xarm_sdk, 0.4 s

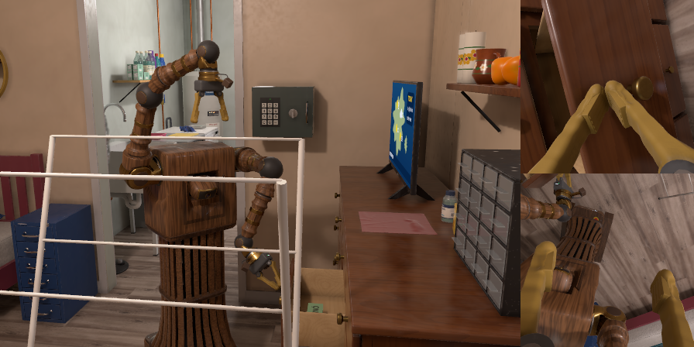R 414 -125 1294, 0 0 -100, 0 -100 0, 100. L 503 89 685, 79 18 -58, -46 -46 -76, 0. Camera 1734 -894 1427, -79 58 -20, 59 80 -1
right.set_servo_cartesian([414.1, -125.1, 1293.9, 179.9, 0.2, 0.1])
right.set_gripper_position(850)
left.set_servo_cartesian([503.3, 89.1, 685.1, -127.5, -16.1, -65.1])
left.set_gripper_position(0)

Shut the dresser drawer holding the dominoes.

right.set_servo_cartesian([413.5, -125.1, 1294.1, 179.9, 0.1, 0.0])
left.set_servo_cartesian([556.3, 143.7, 672.8, -126.1, -15.2, -65.4])
